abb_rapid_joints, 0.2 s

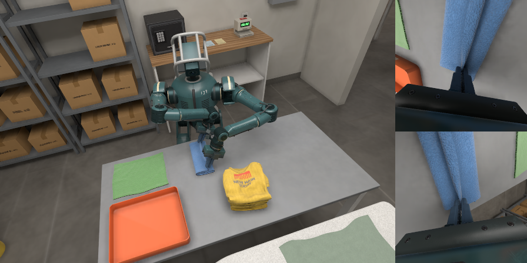R joints 106 -6 -102 108 -76 98 -81, 284 16 838, 12 -41 -91, 18 -89 42, 4. L joints 91 39 -92 107 -94 63 -97, 480 58 837, 22 -38 -90, -18 89 -42, 4. Torso joints 255. Base. Camera 1266 86 1818, -74 -6 -68, 0 100 -9
T_ROB_R: MoveAbsJ [106.2,-6.3,-101.6,108.4,-76.3,97.5,-81.1], vmax, fine, tool0;
T_ROB_R: g_MoveTo 4.5;
T_ROB_L: MoveAbsJ [90.9,38.6,-92.2,107.0,-94.1,62.8,-97.2], vmax, fine, tool0;
T_ROB_L: g_MoveTo 3.8;
Set_torso [255.2];
Set_base [0.0,0.0,0.0];

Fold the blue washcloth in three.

T_ROB_R: MoveAbsJ [105.7,-6.6,-102.0,108.4,-76.8,97.1,-80.8], vmax, fine, tool0;
T_ROB_R: g_MoveTo 0.3;
T_ROB_L: MoveAbsJ [90.3,38.7,-92.5,107.0,-94.9,62.2,-97.1], vmax, fine, tool0;
T_ROB_L: g_MoveTo 0.0;
Set_base [0.0,0.2,0.0];
